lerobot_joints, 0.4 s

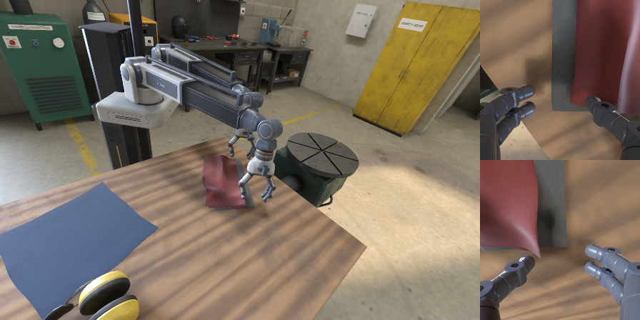R joints 34 90 239 -13 -83 -46, 594 -600 52, -2 -26 -97, 97 22 -8, 59, tips 0 -39 146, 12 37 147, -12 37 147. L joints -45 90 272 7 -87 58, 530 -354 48, -4 -13 -99, -97 -22 6, 58, tips 0 38 145, 12 -37 147, -12 -37 147. Torso joints 656. Camera 500 -1153 609, 3 80 -60, 99 7 14
{"right_j1.pos": 33.7, "right_j2.pos": 90.3, "right_j3.pos": 239.1, "right_j4.pos": -13.2, "right_j5.pos": -83.2, "right_j6.pos": -46.2, "right_grip.pos": 47, "right_thumb_x.pos": 0.0, "right_thumb_y.pos": -38.5, "right_thumb_z.pos": 145.7, "right_index_x.pos": 11.5, "right_index_y.pos": 37.4, "right_index_z.pos": 146.6, "right_middle_x.pos": -11.5, "right_middle_y.pos": 37.4, "right_middle_z.pos": 146.8, "left_j1.pos": -45.3, "left_j2.pos": 90.4, "left_j3.pos": 272.3, "left_j4.pos": 6.6, "left_j5.pos": -86.6, "left_j6.pos": 58.0, "left_grip.pos": 46, "left_thumb_x.pos": 0.0, "left_thumb_y.pos": 38.2, "left_thumb_z.pos": 145.4, "left_index_x.pos": 11.5, "left_index_y.pos": -36.8, "left_index_z.pos": 146.5, "left_middle_x.pos": -11.5, "left_middle_y.pos": -37.0, "left_middle_z.pos": 146.6, "t1.pos": 656.2}

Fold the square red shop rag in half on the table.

{"right_j1.pos": 34.3, "right_j2.pos": 93.2, "right_j3.pos": 235.8, "right_j4.pos": -11.5, "right_j5.pos": -84.8, "right_j6.pos": -47.1, "right_grip.pos": 47, "right_thumb_x.pos": 0.0, "right_thumb_y.pos": -38.7, "right_thumb_z.pos": 146.1, "right_index_x.pos": 11.5, "right_index_y.pos": 37.2, "right_index_z.pos": 146.6, "right_middle_x.pos": -11.5, "right_middle_y.pos": 37.6, "right_middle_z.pos": 147.0, "left_j1.pos": -45.9, "left_j2.pos": 93.2, "left_j3.pos": 272.7, "left_j4.pos": 4.7, "left_j5.pos": -89.2, "left_j6.pos": 58.8, "left_grip.pos": 46, "left_thumb_x.pos": 0.0, "left_thumb_y.pos": 38.3, "left_thumb_z.pos": 145.3, "left_index_x.pos": 11.5, "left_index_y.pos": -37.1, "left_index_z.pos": 146.5, "left_middle_x.pos": -11.5, "left_middle_y.pos": -37.6, "left_middle_z.pos": 146.5, "t1.pos": 656.1}
